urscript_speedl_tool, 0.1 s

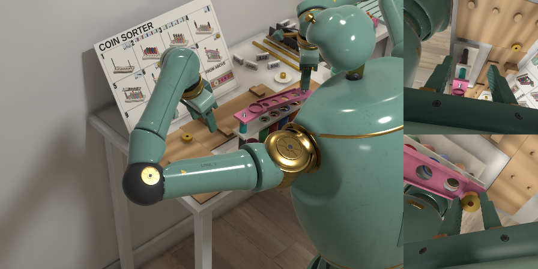R 278 1079 1505, 0 100 0, 9 0 100, 28. L 0 1029 1275, 25 94 22, -64 0 76, 55. Base. Camera 1241, 0 64 76, 100 0 0

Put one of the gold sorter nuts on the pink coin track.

speedl(in_tool([0.000, 0.000, 0.000, 0.00, 0.00, 0.00]), a=5) # right
rq_move(201) # right
speedl(in_tool([0.000, 0.000, 0.000, 0.00, 0.00, 0.00]), a=5) # left
rq_move(128) # left
set_base([0.000, 0.000, 0.00])
